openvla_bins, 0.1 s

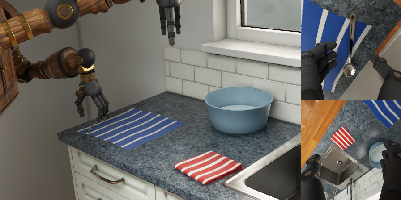R 64 -200 1419, 8 94 34, 3 -34 94, 126, tips 0 -75 145, 23 74 147, 0 74 147, -23 74 147. L -230 58 1863, 8 94 33, -90 -7 42, 71, tips 0 51 145, 23 -38 147, 0 -38 147, -23 -38 147. Camera 718, -8 -94 -34

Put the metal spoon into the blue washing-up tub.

128 128 128 128 128 128 255 128 128 128 128 128 128 128 128 128 128 128 128 128 132 130 128 128 128 104 128 126 128 128 131 128 128 131 128 128 131 128
